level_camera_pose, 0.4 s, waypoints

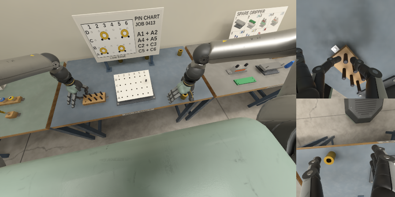R 210 569 329, 0 100 0, -98 0 -20, 126, tips 0 -75 145, 23 74 147, 0 74 147, -23 74 147. L -470 638 382, 0 100 0, 54 0 84, 22, tips 0 21 145, 23 -102 129, 0 -19 146, -23 -102 129. Base. Camera 1513, 0 87 49, 100 0 0
R552642332500600500402500480126t500500500i500500500m500500500r500500500 L382659346500600500554500584022t500500500i500500500m500500500r500500500 B500500500

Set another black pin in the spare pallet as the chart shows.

L382659346500600500554500584008t500493500m500507500
